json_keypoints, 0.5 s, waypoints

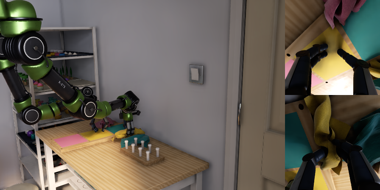R 675 16 809, 7 0 -100, -14 -99 -1, 0, tips 0 -6 145, 12 7 146, -12 4 146. L 571 180 815, 0 0 -100, 71 -71 0, 24, tips 0 21 145, 12 -20 147, -12 -20 147. Base. Camera -204 -1303 1383, 59 78 -21, 80 -60 -3
{"right": {"points": [667.1, 15.9, 928.4, 676.7, 26.2, 808.8, 673.9, 6.4, 808.6], "thumb": [0.0, -6.5, 144.5], "index": [11.5, 7.3, 146.3], "middle": [-11.5, 4.0, 146.4]}, "left": {"points": [570.6, 179.8, 935.1, 586.5, 164.2, 815.2, 555.5, 195.1, 815.1], "thumb": [0.0, 20.9, 145.4], "index": [11.5, -19.9, 146.7], "middle": [-11.5, -20.1, 146.6]}, "base": [0.0, 0.0, 0.000]}

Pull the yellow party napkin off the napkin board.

{"right": {"points": [669.9, 14.4, 928.8, 679.5, 24.1, 809.2, 676.5, 4.3, 809.0], "thumb": [0.0, 25.7, 122.7], "index": [11.5, -19.0, 131.1], "middle": [-11.5, -19.3, 131.5]}, "left": {"points": [570.3, 180.4, 926.8, 589.7, 160.9, 806.9, 551.4, 199.3, 806.7], "thumb": [0.0, 25.4, 147.0], "index": [11.5, -24.0, 148.6], "middle": [-11.5, -27.1, 148.6]}, "base": [0.1, -0.2, -0.001]}
